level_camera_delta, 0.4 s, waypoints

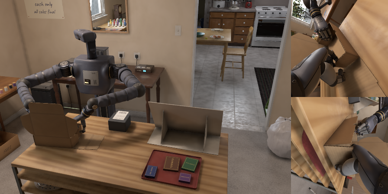R -683 919 1394, -7 76 -65, 99 0 -11, 3, tips 16 39 124, 23 57 125, 4 57 125, -12 56 122, -27 56 109. L -446 901 1375, -6 94 -33, 98 0 -19, 8, tips 17 -29 107, 18 -61 108, 6 -43 73, -10 -40 66, -21 -39 60. Base. Camera 945, -1 43 90, 100 3 0

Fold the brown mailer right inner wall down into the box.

R498508500499500500497t503532483i497483492m500491495r500496498l501497499 L499504500500500500493t501494500i500502500m500500501r500500499l500500500 B500500500
